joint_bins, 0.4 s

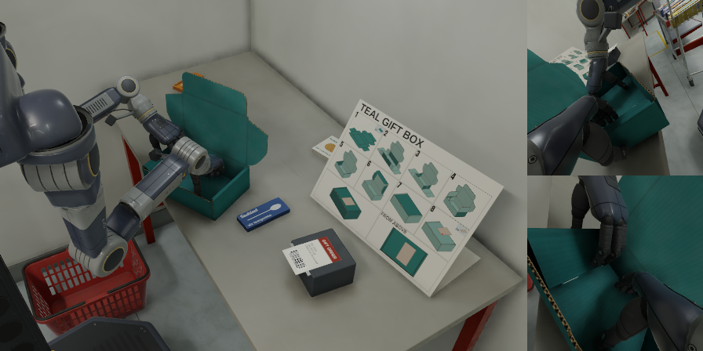R joints -56 15 39 86 7 -63 -27, 466 18 815, 2 1 -100, 76 65 2, 91, tips 14 -8 124, 21 98 125, 4 98 124, -13 100 122, -28 100 105. L joints 39 13 -32 87 54 -88 -77, 435 138 841, 6 -18 -98, -29 94 -19, 50, tips 15 -14 124, 21 -80 125, 4 -79 125, -12 -80 122, -28 -82 110. Torso joints 634. Base. Camera -60 -914 1774, 47 59 -66, 78 -62 0

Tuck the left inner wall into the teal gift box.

128 128 128 128 128 128 128 232 128 128 128 128 128 128 128 128 128 128 128 128 128 128 128 125 129 125 128 119 129 133 133 128 128 128 128 129 129 128 127 129 128 128 128 128 128 128 128 128 128 128
